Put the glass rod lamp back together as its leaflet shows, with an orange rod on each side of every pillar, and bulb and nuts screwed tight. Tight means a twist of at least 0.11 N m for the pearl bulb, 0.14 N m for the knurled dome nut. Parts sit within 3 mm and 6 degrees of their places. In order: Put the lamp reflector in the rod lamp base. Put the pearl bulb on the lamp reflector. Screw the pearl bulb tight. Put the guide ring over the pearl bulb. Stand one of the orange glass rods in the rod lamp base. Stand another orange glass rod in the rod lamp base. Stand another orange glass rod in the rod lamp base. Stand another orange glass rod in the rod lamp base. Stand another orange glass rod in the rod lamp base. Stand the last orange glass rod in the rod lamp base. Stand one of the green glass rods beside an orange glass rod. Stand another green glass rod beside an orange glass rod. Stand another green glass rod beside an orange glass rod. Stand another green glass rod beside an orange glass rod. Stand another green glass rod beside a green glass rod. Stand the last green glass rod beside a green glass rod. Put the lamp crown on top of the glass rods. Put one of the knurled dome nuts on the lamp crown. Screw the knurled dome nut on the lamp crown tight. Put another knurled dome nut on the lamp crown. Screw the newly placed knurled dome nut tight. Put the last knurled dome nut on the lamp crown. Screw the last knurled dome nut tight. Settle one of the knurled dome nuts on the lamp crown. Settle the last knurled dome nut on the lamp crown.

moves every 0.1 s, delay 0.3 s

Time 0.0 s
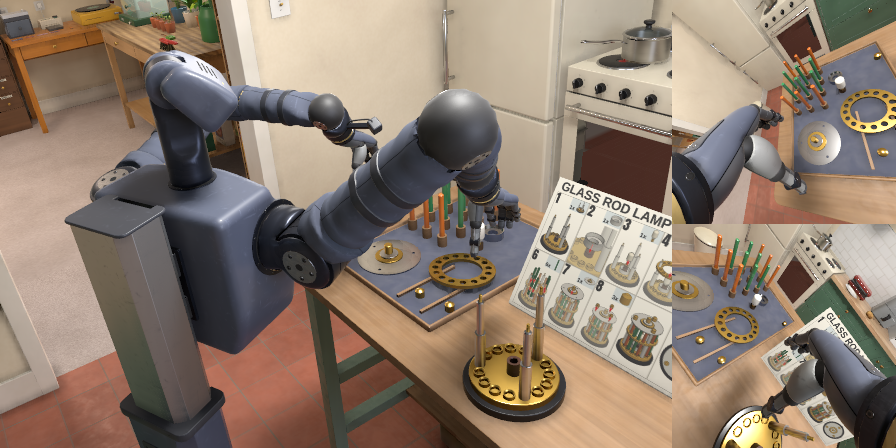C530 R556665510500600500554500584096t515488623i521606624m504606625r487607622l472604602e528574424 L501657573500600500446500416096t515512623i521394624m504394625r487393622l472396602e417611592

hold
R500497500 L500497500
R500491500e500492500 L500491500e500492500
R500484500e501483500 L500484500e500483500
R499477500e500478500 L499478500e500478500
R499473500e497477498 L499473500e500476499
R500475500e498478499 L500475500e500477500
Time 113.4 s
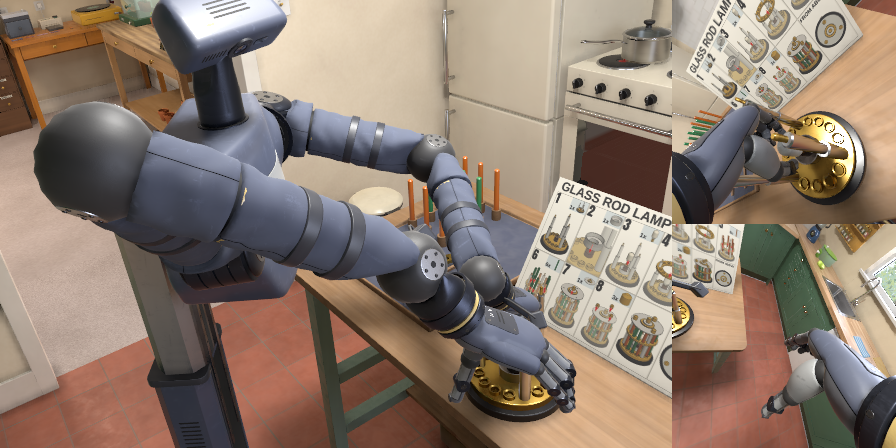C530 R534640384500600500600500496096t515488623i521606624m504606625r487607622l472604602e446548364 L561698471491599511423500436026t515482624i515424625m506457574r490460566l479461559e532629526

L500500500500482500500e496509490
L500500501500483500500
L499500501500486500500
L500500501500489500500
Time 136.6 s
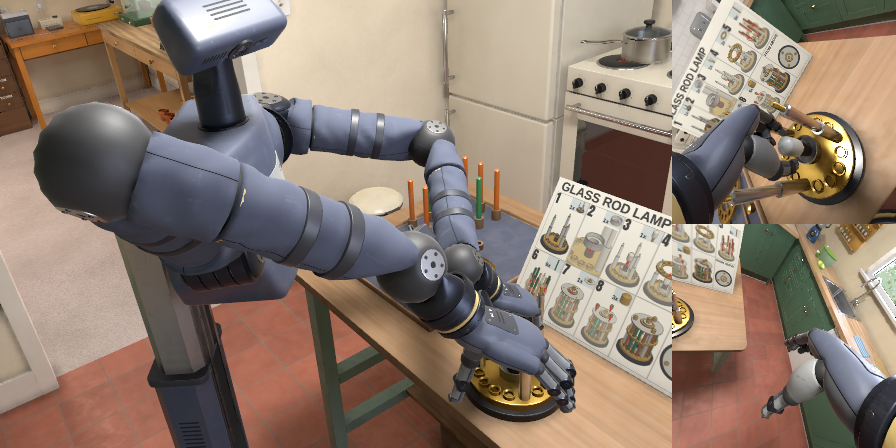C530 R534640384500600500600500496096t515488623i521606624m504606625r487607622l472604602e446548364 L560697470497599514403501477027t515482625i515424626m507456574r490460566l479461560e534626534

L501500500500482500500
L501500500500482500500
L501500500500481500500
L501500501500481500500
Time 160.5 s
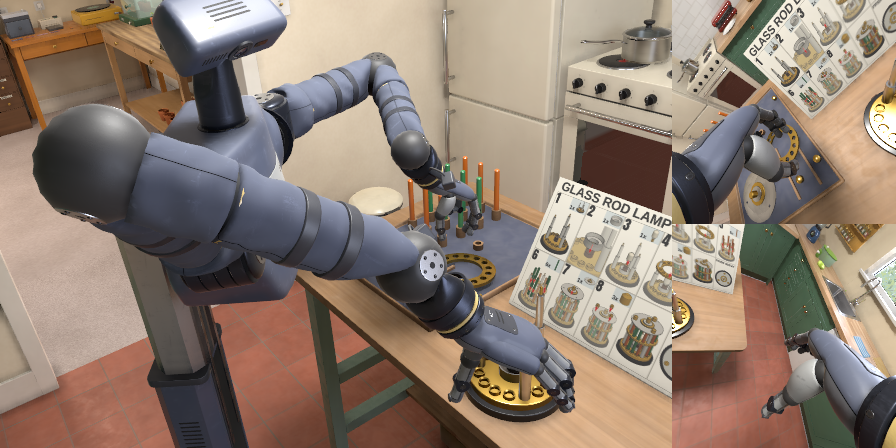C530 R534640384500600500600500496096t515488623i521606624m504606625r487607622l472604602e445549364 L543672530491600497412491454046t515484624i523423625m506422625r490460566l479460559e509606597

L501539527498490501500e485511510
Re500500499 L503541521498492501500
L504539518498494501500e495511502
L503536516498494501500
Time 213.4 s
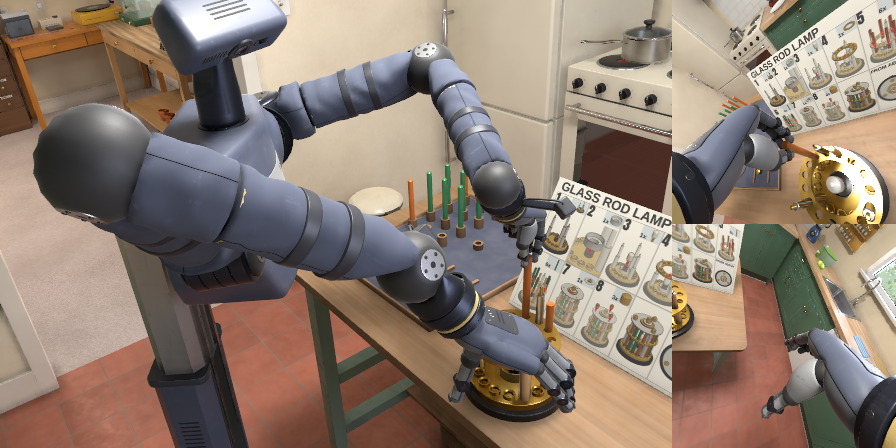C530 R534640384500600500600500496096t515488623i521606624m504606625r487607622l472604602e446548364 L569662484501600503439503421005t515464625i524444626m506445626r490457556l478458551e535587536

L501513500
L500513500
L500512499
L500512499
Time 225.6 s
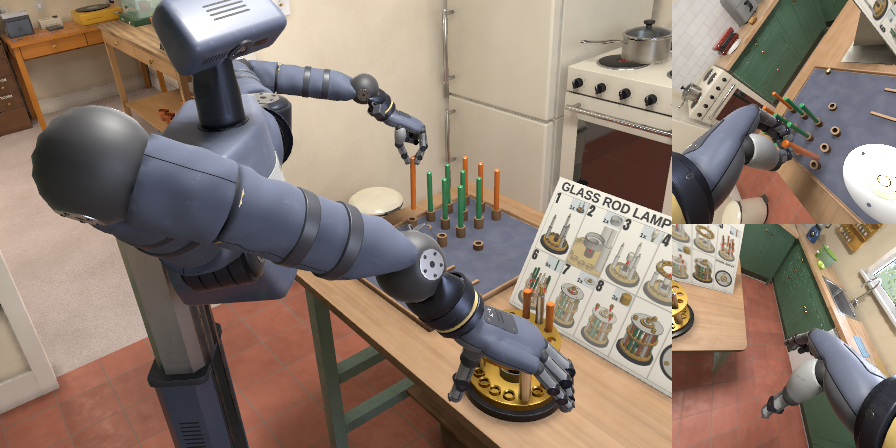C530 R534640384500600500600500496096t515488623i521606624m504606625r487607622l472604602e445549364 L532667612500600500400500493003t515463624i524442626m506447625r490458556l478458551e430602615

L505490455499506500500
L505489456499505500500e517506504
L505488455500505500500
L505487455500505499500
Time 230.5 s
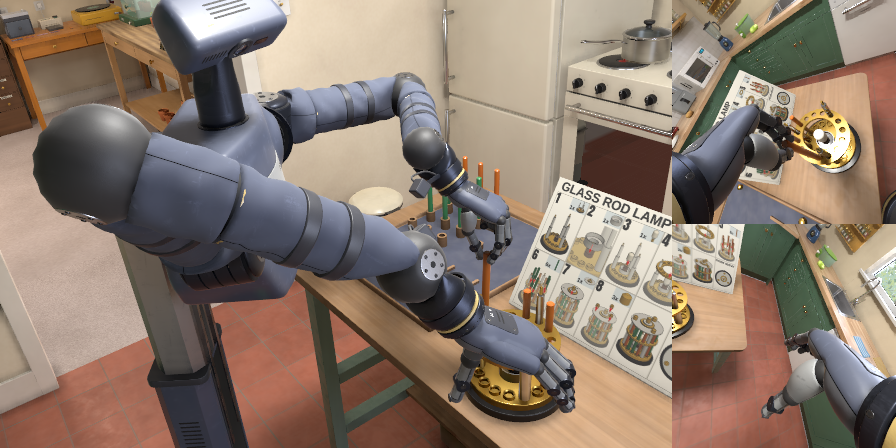C530 R534640384500600500600500496096t515488623i521606624m504606625r487607622l472604602e446548364 L550659484504600499408504539003t514463624i525443625m506447625r490457556l478458551e526612576

L500500500
hold
hold
hold
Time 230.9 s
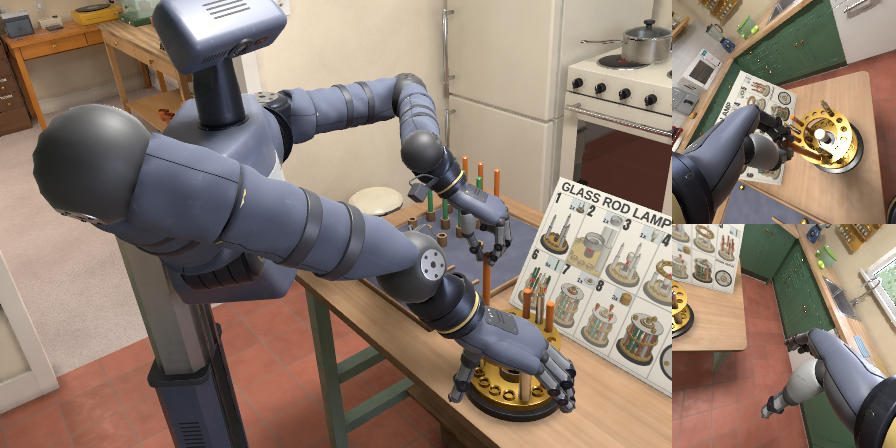C530 R534640384500600500600500496096t515488623i521606624m504606625r487607622l472604602e446548364 L550659484505600500408505539003t514463624i525443625m506447625r490457556l478458551e526612575

Lt502487496i496511496
hold
hold
hold
L499501500500500499500
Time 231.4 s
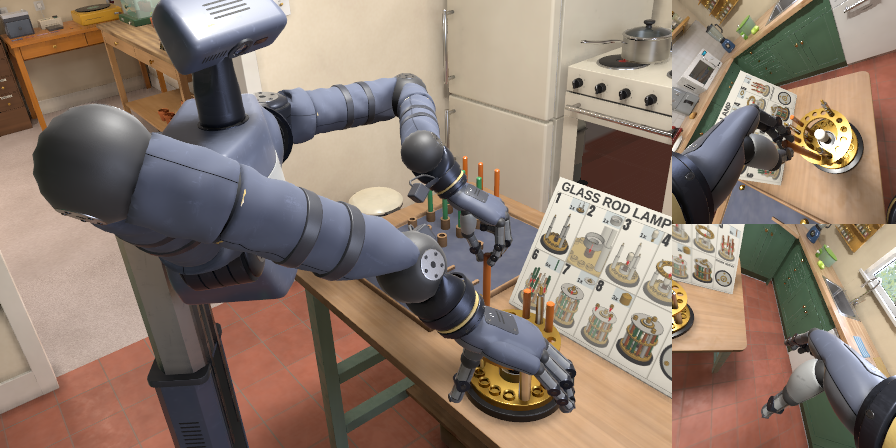C530 R534640384500600500600500496096t515488623i521606624m504606625r487607622l472604602e446548364 L550659484505600500408505539003t514463624i524443626m506447625r490457556l478458551e526612575

L499503501
L499504501
L500504500
L500504499
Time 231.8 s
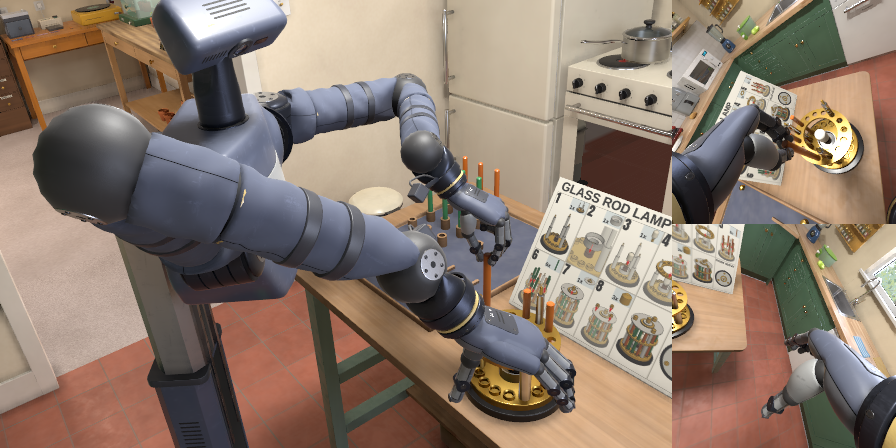C530 R534640384500600500600500496096t515488623i521606624m504606625r487607622l472604602e446548364 L550659484506600500408505539003t514463624i523442626m506447625r490457556l478458551e526613575

L501504499
L501504500
hold
hold
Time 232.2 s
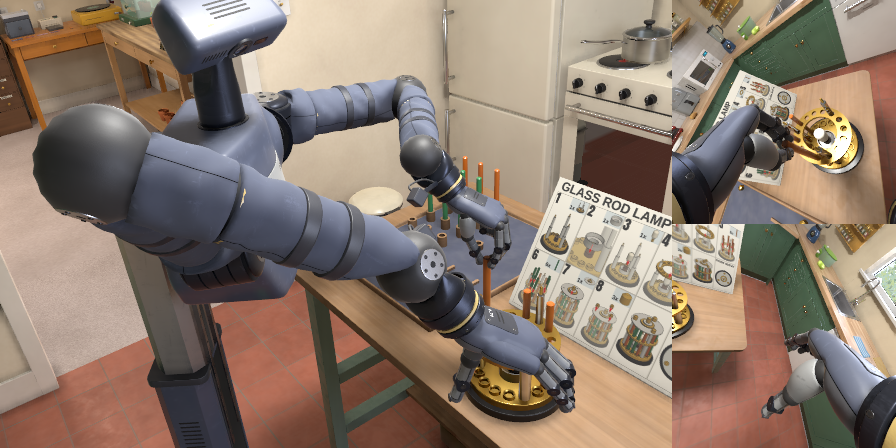C530 R534640384500600500600500496096t515488623i521606624m504606625r487607622l472604602e446548364 L550661484506600500408505539003t514463624i523442626m506447625r490457556l478458551e526614575

hold
hold
L500500500
hold
hold
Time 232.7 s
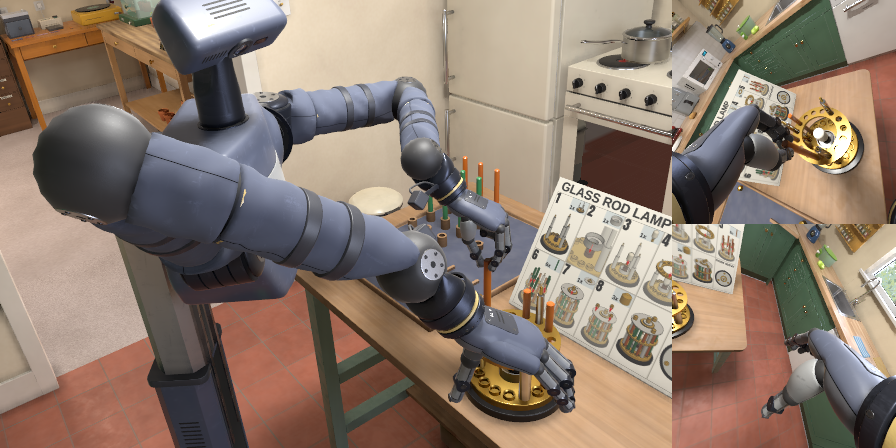C530 R534640384500600500600500496096t515488623i521606624m504606625r487607622l472604602e446548364 L550662484506600500408505539003t514463624i523442626m506447625r490457556l478458551e526614575

L500504500
L500509500
L499512499
L499513499
L499513500
L500513501
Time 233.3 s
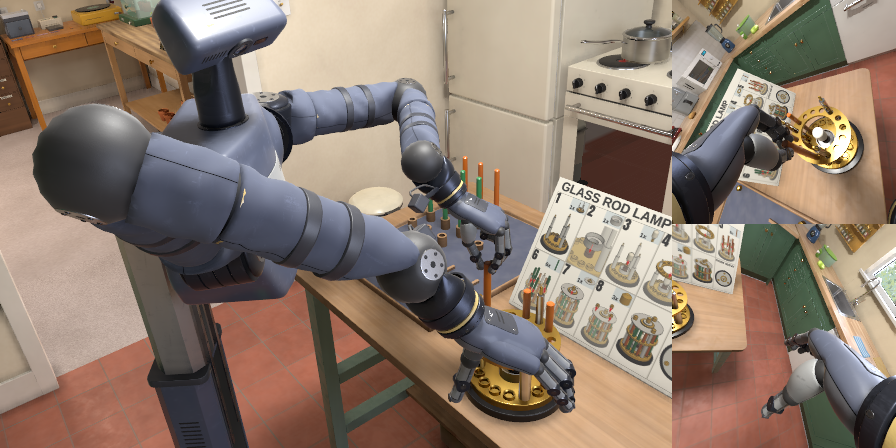C530 R534640384500600500600500496096t515488623i521606624m504606625r487607622l472604602e446548364 L550665484506600500408505539003t514463624i523442626m506447625r490457556l478458551e526616575

L501513501
L501513500
L500513499
L498514499
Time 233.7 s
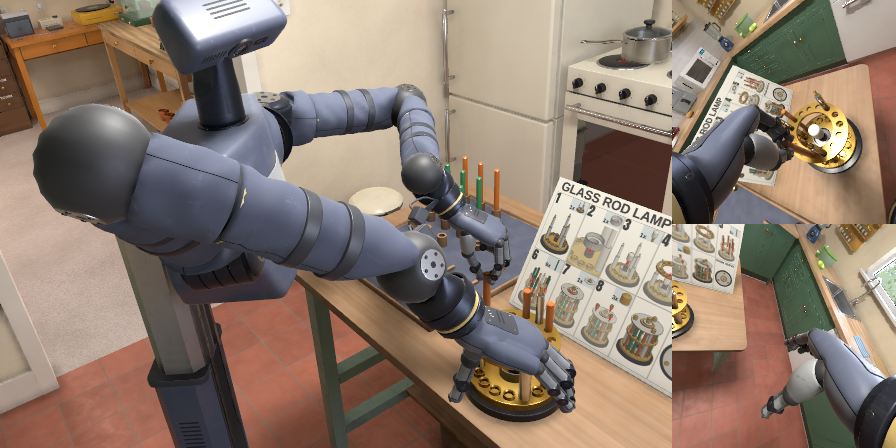C530 R534640384500600500600500496096t515488623i521606624m504606625r487607622l472604602e446548364 L550671484506600500408505539003t514463624i523442626m506447625r490457556l478458551e526619575

L499514500
L500512501
L500511501
L500510500
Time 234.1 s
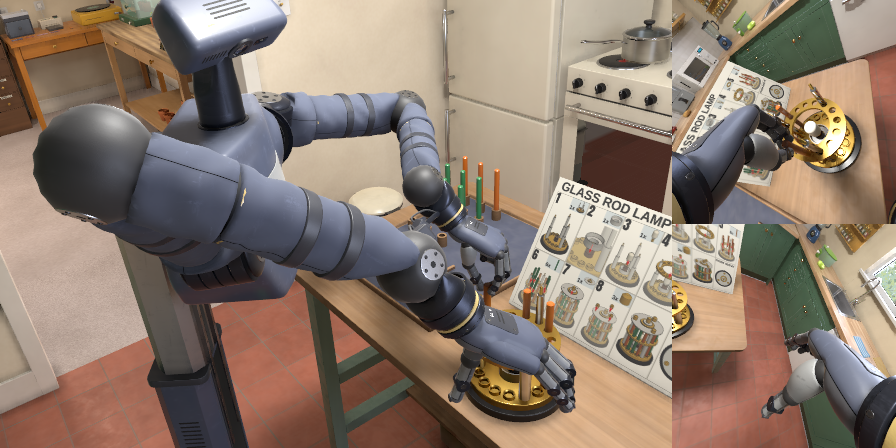C530 R534640384500600500600500496096t515488623i521606624m504606625r487607622l472604602e446548364 L550677484506600500408505539003t514463624i523442626m506447625r490457556l478458551e525623575

L500506499
hold
hold
hold
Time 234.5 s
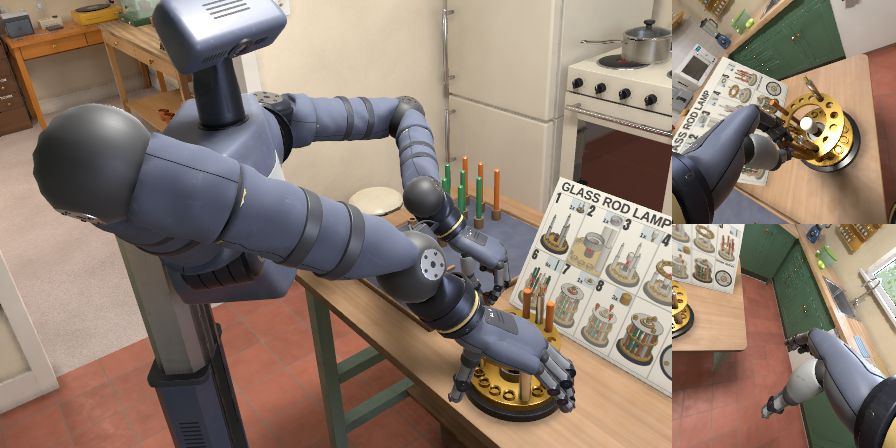C530 R534640384500600500600500496096t515488623i521606624m504606625r487607622l472604602e446548364 L550682484506600500408505539003t514463624i523442626m506447625r490457556l478458551e525625574

hold
Lt500494498i499506498m500501499
Lt500499500i500501500m500501500
Lt500502500i500498500m500498500
Lt500503500i500497500m500497500
Lt500504500i499496500m500495500
Lt500507499i500493499m500489500r500501502l500501501
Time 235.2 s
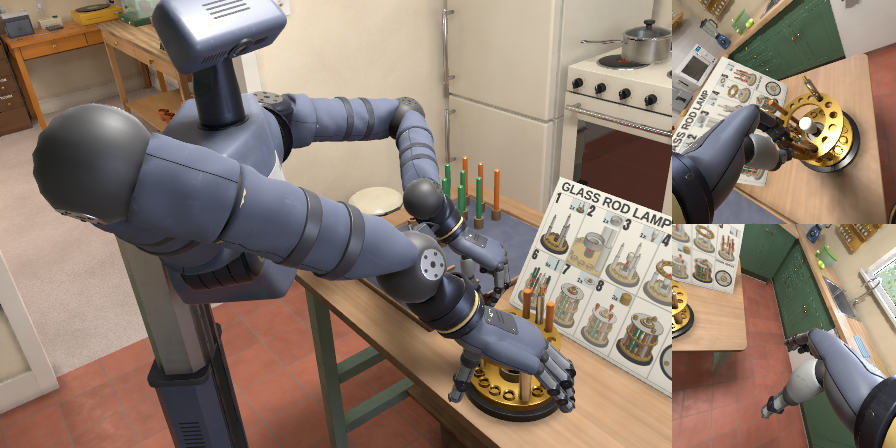C530 R534640384500600500600500496096t515488623i521606624m504606625r487607622l472604602e446548364 L550682484506600500408505539005t514464625i524441626m506447625r490457556l478458551e525625574

Lt501510500i500490499m500486500r500503503l501503503
Li500493500r500502506l500501504
Lr500501504l500501503
Lr500500503l501501506
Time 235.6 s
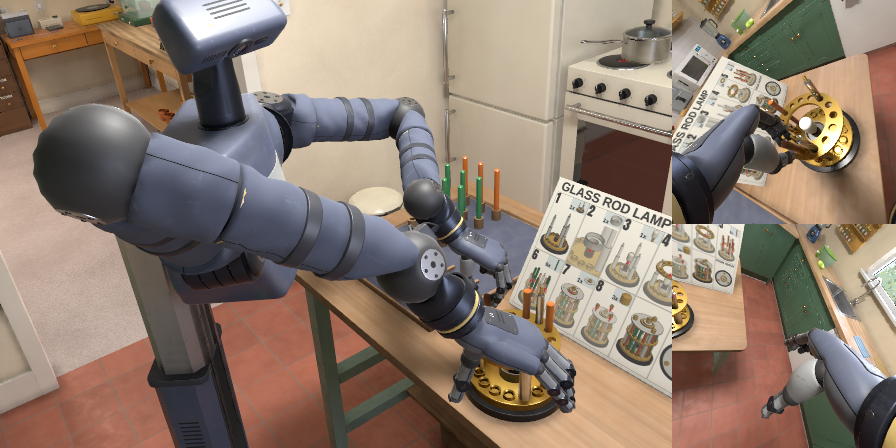C530 R534640384500600500600500496096t515488623i521606624m504606625r487607622l472604602e446548364 L550682484506600500408505539020t514471624i524434625m506437625r490459557l478459552e525625574

Lr500500502
Lr500500502
Lr500500502
Lr500500502
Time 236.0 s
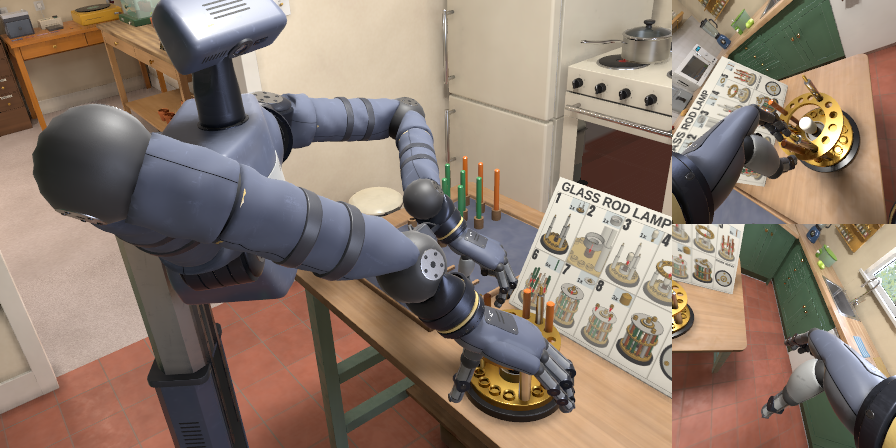C530 R534640384500600500600500496096t515488623i521606624m504606625r487607622l472604602e446548364 L550682484506600500408505539031t515476625i523430626m506430625r490460562l479461558e525625574

Lr500500502
Lr500500502
hold
L500497500
L501491500
L501484500
L500480500
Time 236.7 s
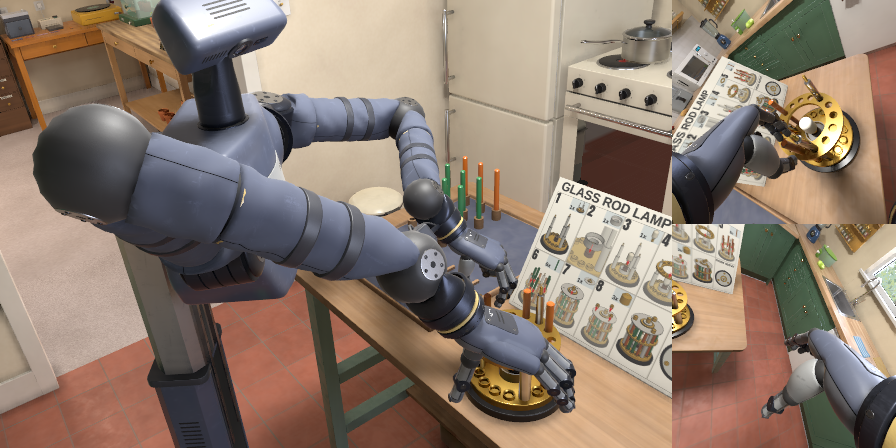C530 R534640384500600500600500496096t515488623i521606624m504606625r487607622l472604602e446548364 L550682484506600500408505539031t515476625i523430626m506430625r490460566l479461559e525625574

L499479501
L500478501
L501478505
L503480512500498501500
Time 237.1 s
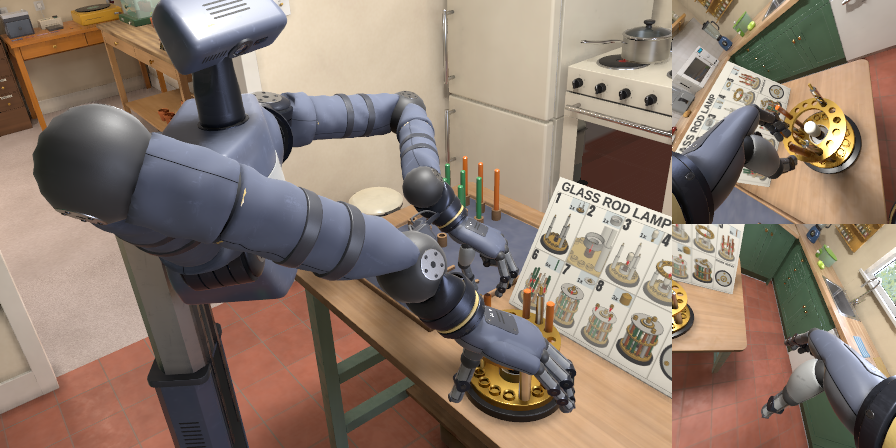C530 R534640384500600500600500496096t515488623i521606624m504606625r487607622l472604602e446548364 L550675484506600500408505539031t515476625i523430626m506430625r490460566l479461559e525622575

L506485521500496501500
L507493528500496500500
L508499534500495500500
L511502540500494501500
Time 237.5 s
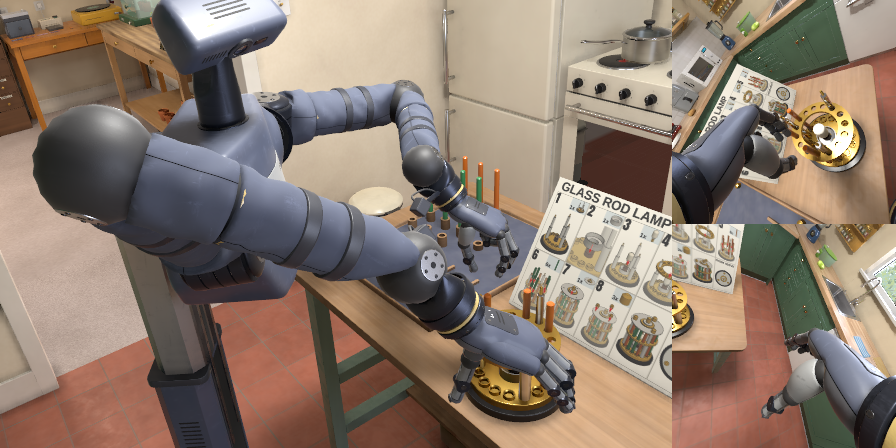C530 R534640384500600500600500496096t515488623i521606624m504606625r487607622l472604602e446548364 L552665489505600500407505536031t515476625i523430626m506430625r490460566l479461559e524615579

L512503543500493501500
L512503545500493500500
L512504544500493500500
L513504543500493501500
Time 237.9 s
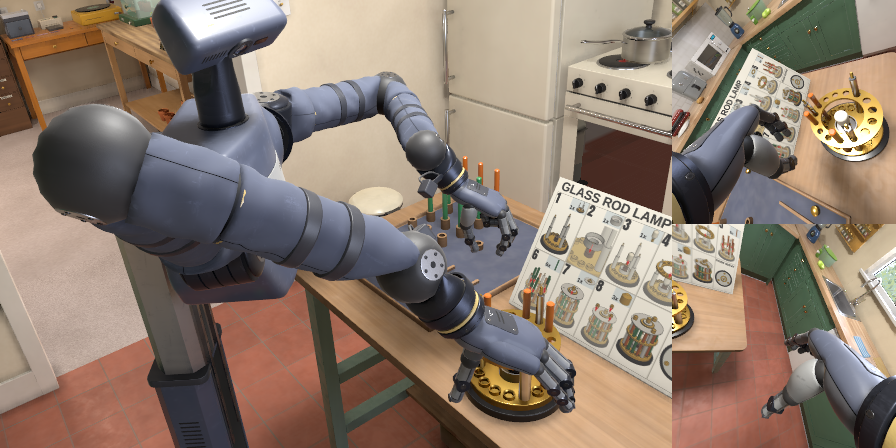C530 R534640384500600500600500496096t515488623i521606624m504606625r487607622l472604602e446548364 L556665506504600500404504527031t515476625i523430626m506430625r490460566l479461559e514614592

L514504544500492501500
L515504545501492500500
L515505545501493500500
L514505546500493501500
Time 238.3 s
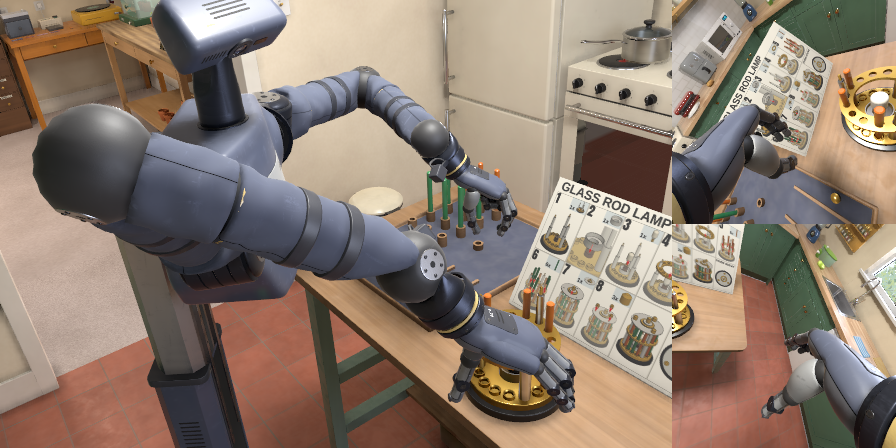C530 R534640384500600500600500496096t515488623i521606624m504606625r487607622l472604602e446548364 L561667525504600500401503517031t515476625i523430626m506430625r490460566l479461559e502613603

L513504547500493501500
L512503546500492500500
L513502545500492500500
L515502546500493500500
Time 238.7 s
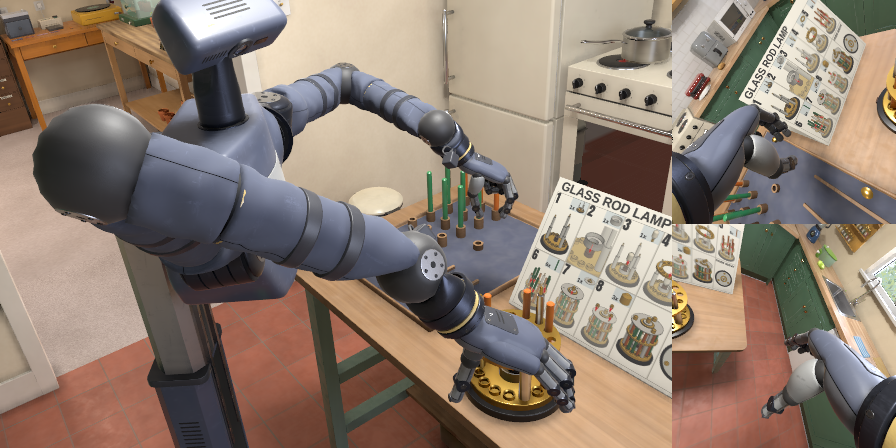C530 R534640384500600500600500496096t515488623i521606624m504606625r487607622l472604602e446548364 L567669545502600501400502506031t515476625i523430626m506430625r490460566l479461559e491612610

L516501546500493500500
L515500544500493500500
L514500543500493500500
L514501544500492500500
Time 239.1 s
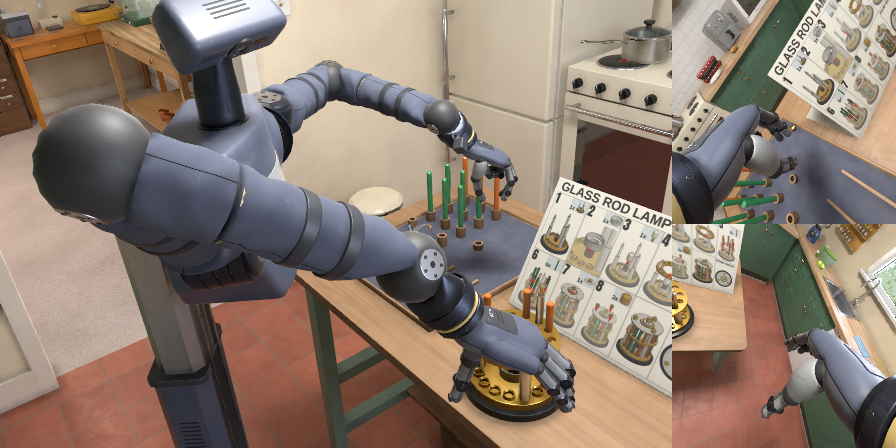C530 R534640384500600500600500496096t515488623i521606624m504606625r487607622l472604602e446548364 L571670563502600501400502496031t515476625i523430626m506430625r490460566l479461559e485611613

L514502545500492500500e497496501
Re499501501 L513502545500493501500
L512501545500493500500e499498501
L512500545500492500500
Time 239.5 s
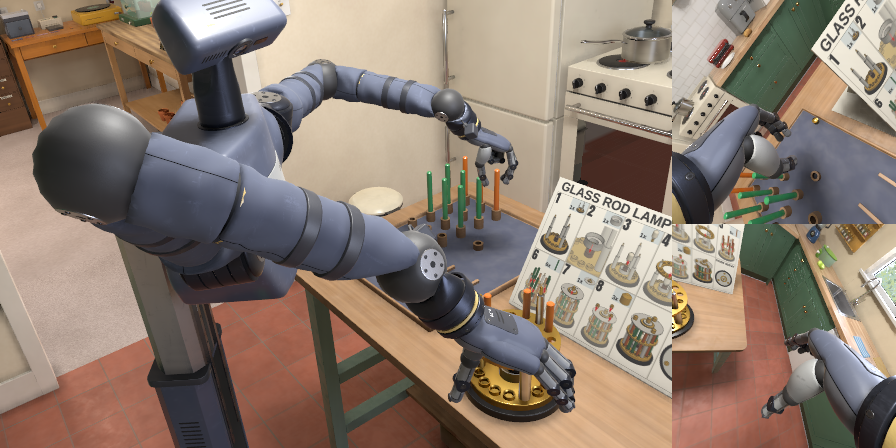C530 R534640384500600500600500496096t515488623i521606624m504606625r487607622l472604602e446548363 L578671585501600501401501483031t515476625i523430626m506430625r490460566l479461559e481610614

L512499545500492500500
L512503544500493500500
L512504541500494500500
L510505535500495500500
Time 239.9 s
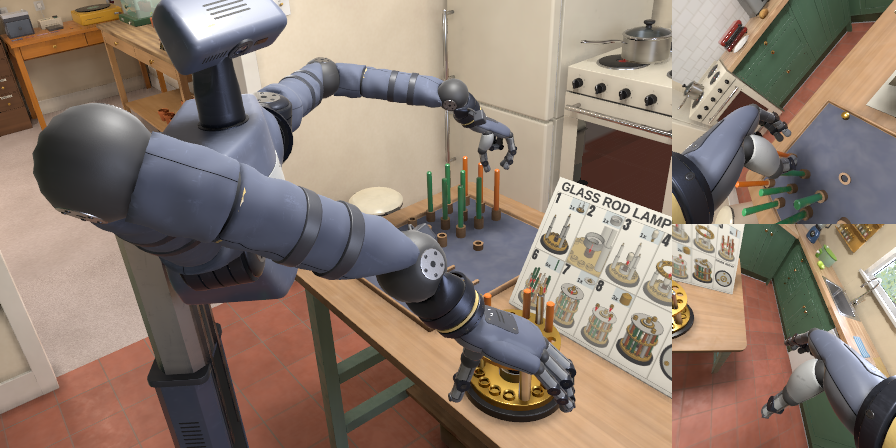C530 R534640384500600500600500496096t515488623i521606624m504606625r487607622l472604602e446548364 L583671605500600500404500472031t515476625i523430626m506430625r490460566l479461559e481609614

L508510529500495500500
L507517523501496500500
L506523516501497500500
L504526509
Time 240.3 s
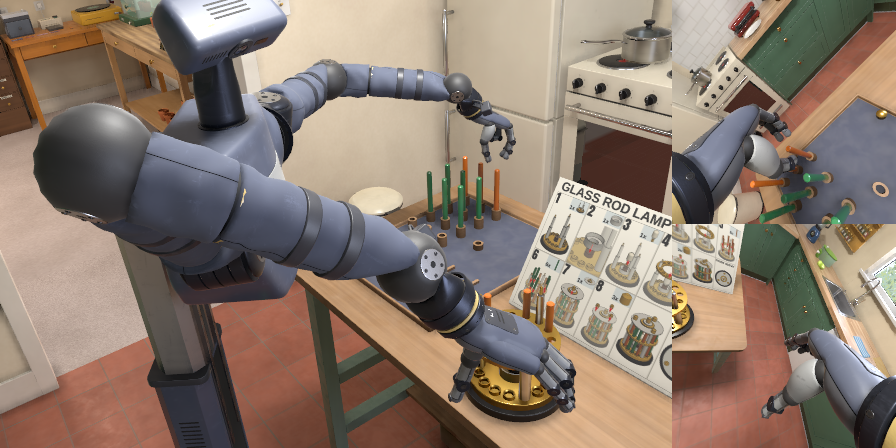C530 R534640384500600500600500496096t515488623i521606624m504606625r487607622l472604602e446548364 L587674621500600499406500465031t515476625i523430626m506430625r490460566l479461559e485611613

L502523504
L500517501
L499510500
hold
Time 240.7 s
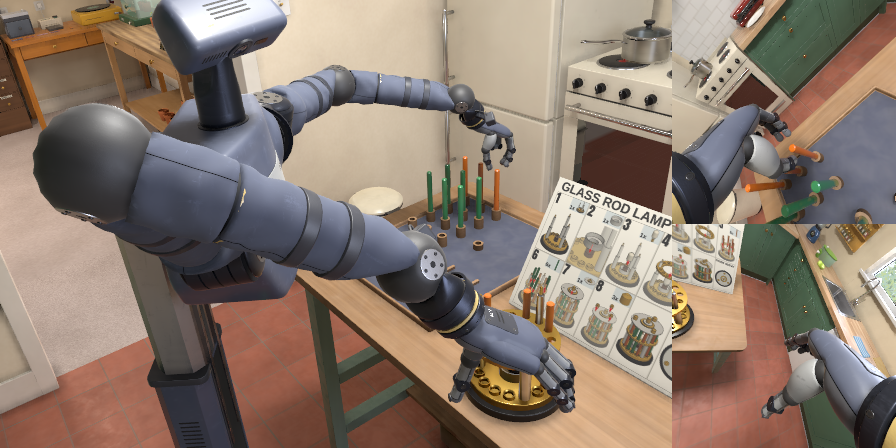C530 R534640384500600500600500496096t515488623i521606624m504606625r487607622l472604602e446548364 L589684626499600500407500462031t515476625i523430626m506430625r490460566l479461559e489614610

hold
hold
hold
hold
L499501499
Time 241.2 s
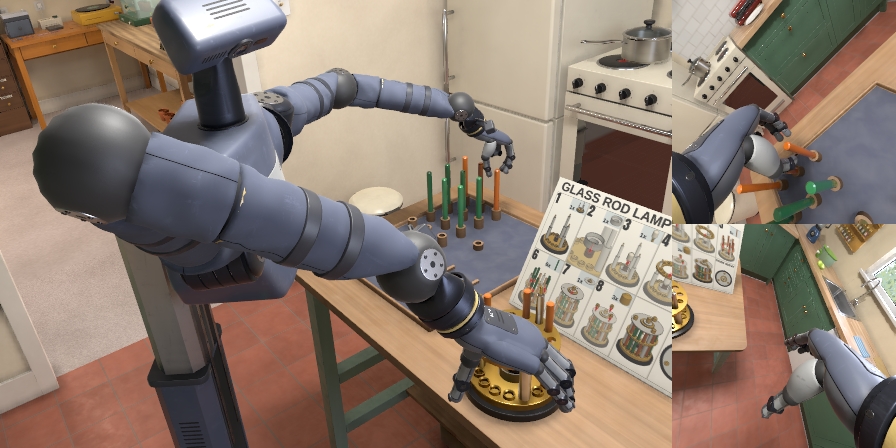C530 R534640384500600500600500496096t515488623i521606624m504606625r487607622l472604602e446548364 L589687626500600500407500462031t515476625i523430626m506430625r490460566l479461559e489615610

L499503499
L499502499
hold
L500500500
hold
Lt500495499i500506499m500504500
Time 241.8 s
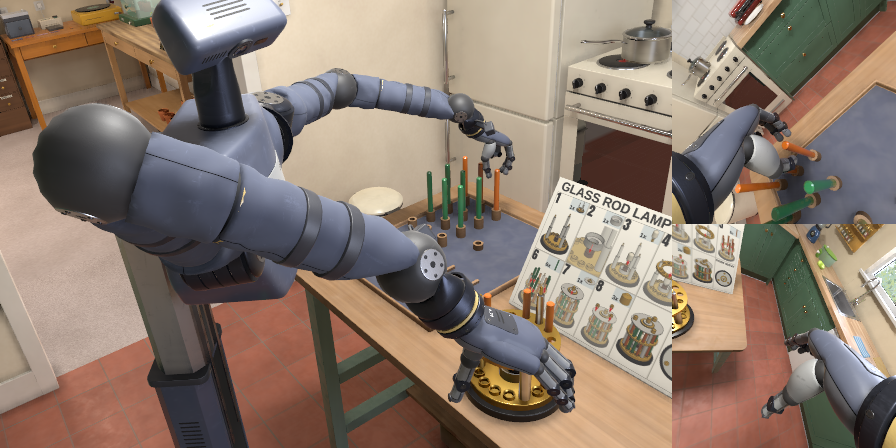C530 R534640384500600500600500496096t515488623i521606624m504606625r487607622l472604602e446548364 L588687625500600500407500462031t515476625i523430626m506430625r490460566l479461559e489615610

Lt500494499i500507499
Lt500495500m500505500
Lt500497500i500504500m501505500
Lt500498500i500504500m501505500
Lt500497500m500505500
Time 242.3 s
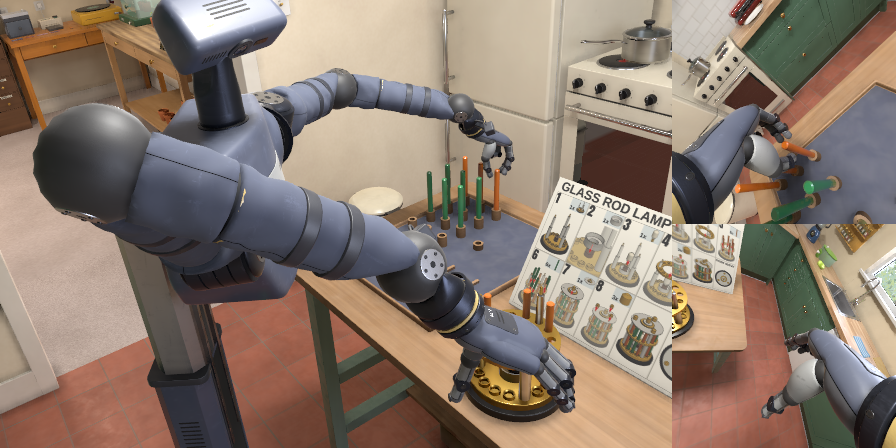C530 R534640384500600500600500496096t515488623i521606624m504606625r487607622l472604602e446548364 L588687625500600500407500462021t515471624i523436625m506434625r490460566l479461559e489615610

Lt500497500i500504500m500505500
Lt500497500i500504500m500505500
Lt500496500i500504500m500505500
Lt500496500i500504500m500505500
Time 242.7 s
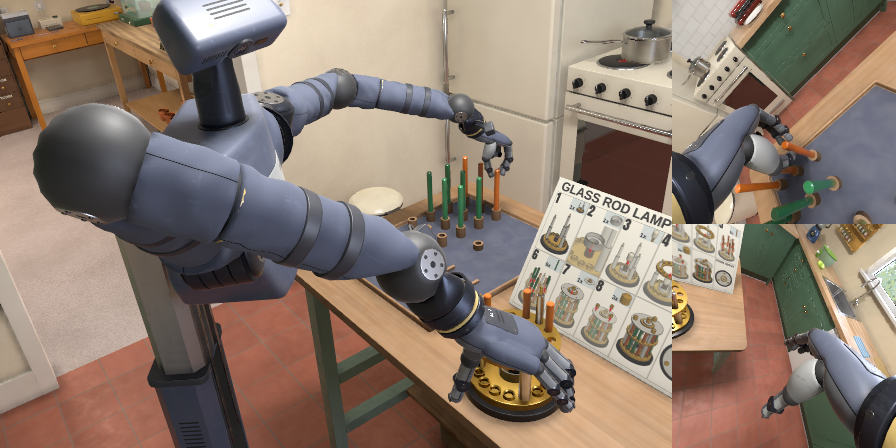C530 R534640384500600500600500496096t515488623i521606624m504606625r487607622l472604602e446548364 L588687625500600500407500462013t515468624i523440625m506440625r490460566l479461559e489615610

Lt500501500i500505500m500505500
Lt500497499i500501499m500502499
Lt500491498i499502499m499503498r500500498l500499499
Lt501484495i499502498m499503497r500500497l500500497
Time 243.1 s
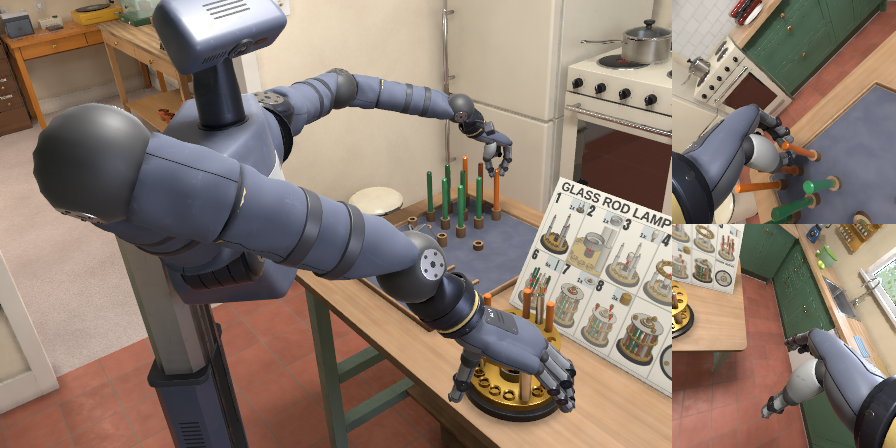C530 R534640384500600500600500496096t515488623i521606624m504606625r487607622l472604602e446548364 L588687625500600500407500462008t515467625i524444626m507445626r490460566l479461559e489615610

Li499504498m499505497
L500499500i499507498m500506497r500500497l501500497
L499493500t501489497i498509498r500500497l501499497
L499486500
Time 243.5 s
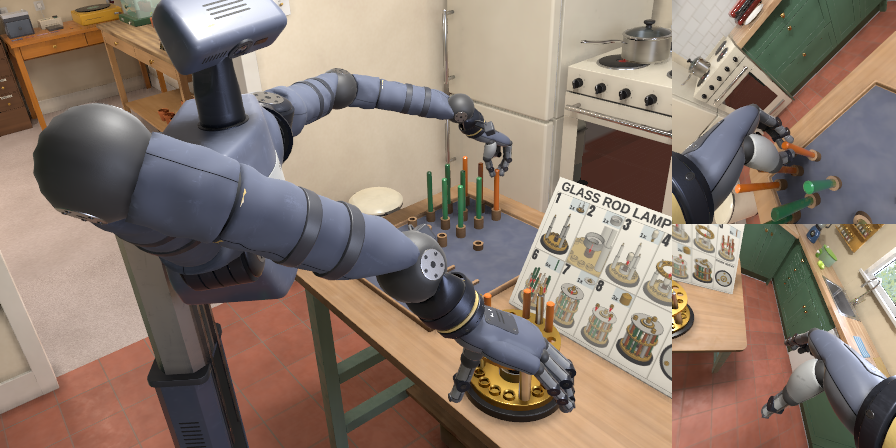C530 R534640384500600500600500496096t515488623i521606624m504606625r487607622l472604602e446548364 L588688625500600500407500462005t515465624i524443625m506445625r490460564l479461557e489615610

L499482500i498508497r500500497l500500498
L500479500t501488496l500500498
L500479500r500499497l500500498
L500479499
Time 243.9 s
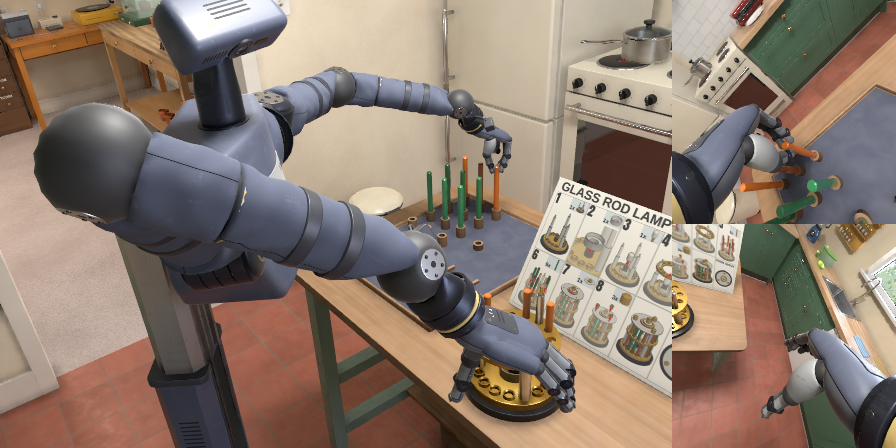C530 R534640384500600500600500496096t515488623i521606624m504606625r487607622l472604602e446548364 L588684626500600500407500462005t515465624i523444626m506445625r490460561l479460554e488614611

L498478494499501500500
L495477488499502500500m500505498r500499498l500499499
L493481480500504500500
L491486475500505500500
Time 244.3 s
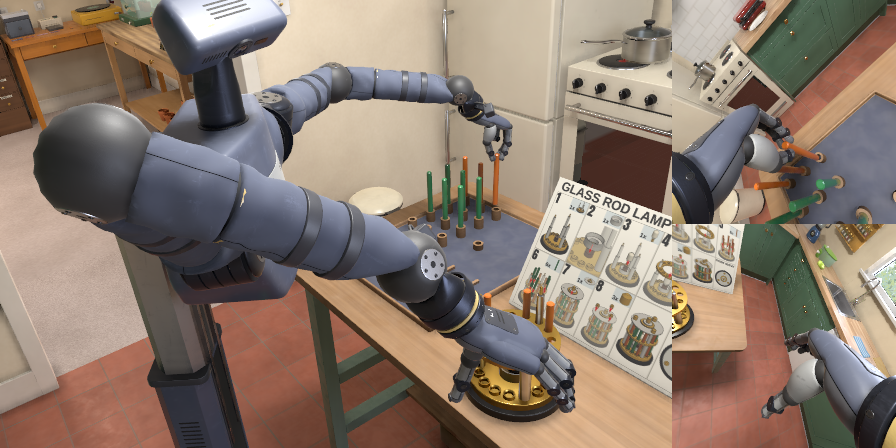C530 R534640384500600500600500496096t515488623i521606624m504606625r487607622l472604602e446548364 L588674625500600500407500463005t515465624i524444625m506446625r490459558l479460552e486611612

L491489469500506500500r499498499l500499499
L490490464500507500500
L488487460500508500500
L486484458500509500500
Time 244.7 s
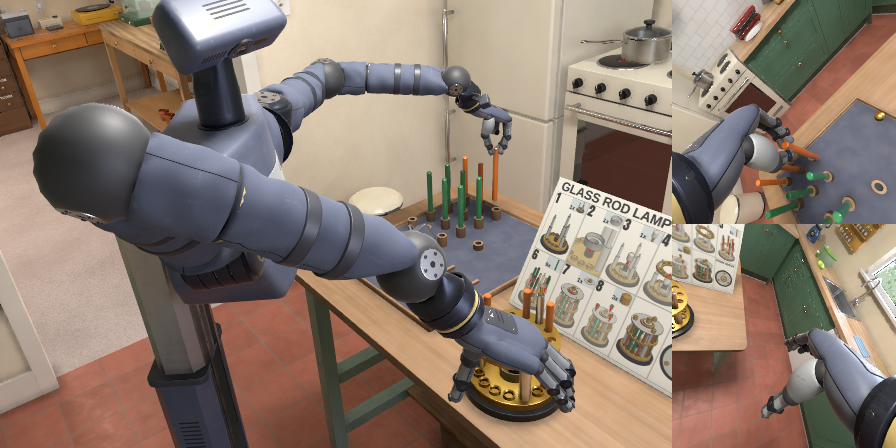C530 R534640384500600500600500496096t515488623i521606624m504606625r487607622l472604602e446548364 L585667614500600500405500469005t515465624i524444625m507445625r490458556l479459551e481609614

L485484457499509500500
L485485456499509500500e496494501
Re499501500 L487485458500509500500
L488484459500509500500e502496500
